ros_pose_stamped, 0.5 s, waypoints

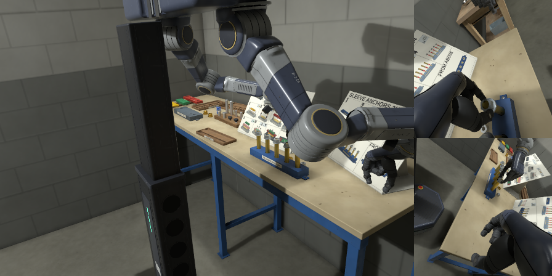R 376 -405 143, 0 -1 -100, 14 99 0, 23, tips 16 20 124, 15 73 125, 7 43 74, -10 41 66, -21 39 60. L 434 -45 119, 1 1 -100, -37 93 0, 9, tips 19 -30 124, 15 -63 125, 7 -45 63, -10 -42 56, -22 -42 51. Base. Camera -359 -833 595, 42 83 -35, 87 -48 -8
right_pose: {position: {x: 0.3760, y: -0.4055, z: 0.1432}, orientation: {x: 0.069, y: 0.998, z: -0.002, w: 0.001}}
right_gripper: {position: 0.0233}
right_thumb: {thumb_x: 0.0155, thumb_y: 0.0199, thumb_z: 0.1241}
right_index: {index_x: 0.0151, index_y: 0.0730, index_z: 0.1253}
right_middle: {middle_x: 0.0066, middle_y: 0.0435, middle_z: 0.0738}
right_ring: {ring_x: -0.0100, ring_y: 0.0406, ring_z: 0.0659}
right_little: {little_x: -0.0215, little_y: 0.0389, little_z: 0.0597}
left_pose: {position: {x: 0.4336, y: -0.0448, z: 0.1185}, orientation: {x: -0.186, y: 0.982, z: 0.003, w: 0.004}}
left_gripper: {position: 0.0087}
left_thumb: {thumb_x: 0.0188, thumb_y: -0.0305, thumb_z: 0.1238}
left_index: {index_x: 0.0152, index_y: -0.0632, index_z: 0.1249}
left_middle: {middle_x: 0.0069, middle_y: -0.0452, middle_z: 0.0626}
left_ring: {ring_x: -0.0103, ring_y: -0.0418, ring_z: 0.0561}
left_little: {little_x: -0.0219, little_y: -0.0420, little_z: 0.0506}
base: {forward: 0.0000, left: 0.0000, turn_left: 0.000}

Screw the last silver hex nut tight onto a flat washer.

right_pose: {position: {x: 0.3759, y: -0.4057, z: 0.1433}, orientation: {x: 0.069, y: 0.998, z: -0.003, w: 0.001}}
right_gripper: {position: 0.0231}
right_thumb: {thumb_x: 0.0156, thumb_y: 0.0199, thumb_z: 0.1241}
right_index: {index_x: 0.0154, index_y: 0.0729, index_z: 0.1253}
right_middle: {middle_x: 0.0066, middle_y: 0.0435, middle_z: 0.0739}
right_ring: {ring_x: -0.0101, ring_y: 0.0407, ring_z: 0.0659}
right_little: {little_x: -0.0213, little_y: 0.0389, little_z: 0.0597}
left_pose: {position: {x: 0.4320, y: -0.0445, z: 0.1149}, orientation: {x: 0.169, y: 0.986, z: 0.004, w: 0.000}}
left_gripper: {position: 0.0000}
left_thumb: {thumb_x: 0.0160, thumb_y: -0.0515, thumb_z: 0.1158}
left_index: {index_x: 0.0193, index_y: -0.0427, index_z: 0.1169}
left_middle: {middle_x: 0.0069, middle_y: -0.0453, middle_z: 0.0625}
left_ring: {ring_x: -0.0104, ring_y: -0.0428, ring_z: 0.0560}
left_little: {little_x: -0.0215, little_y: -0.0420, little_z: 0.0504}
